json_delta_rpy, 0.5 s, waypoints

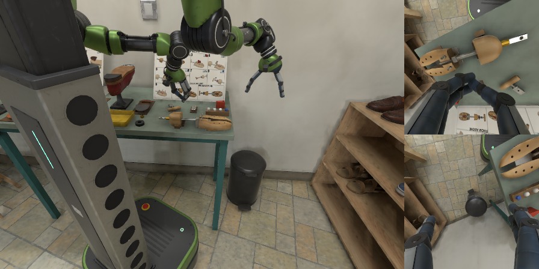R 536 -331 962, 0 0 -100, -12 99 0, 126, tips 0 -75 146, 12 73 147, -12 74 147. L 361 -21 918, 23 -20 -95, -1 98 -21, 0, tips 0 3 144, 12 -2 146, -12 -3 145. Base. Camera -292 -503 1265, 72 42 -56, 52 -86 2

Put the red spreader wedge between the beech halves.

{"right": {"thumb": {"thumb_x": 0.0, "thumb_y": 0.1, "thumb_z": 0.1}, "index": {"index_x": 0.0, "index_y": -0.2, "index_z": 0.4}, "middle": {"middle_x": 0.0, "middle_y": -0.5, "middle_z": -0.2}}, "left": {"position": {"x": -10.1, "y": 65.2, "z": 16.0}, "rotation": {"roll": -6.8, "pitch": 3.0, "yaw": 35.4}, "thumb": {"thumb_x": 0.0, "thumb_y": -15.4, "thumb_z": -9.1}, "index": {"index_x": 0.0, "index_y": 13.2, "index_z": -6.9}, "middle": {"middle_x": 0.0, "middle_y": 11.1, "middle_z": -6.1}}, "base": {"forward": 0.0, "left": -0.2, "turn_left": 0.0}}
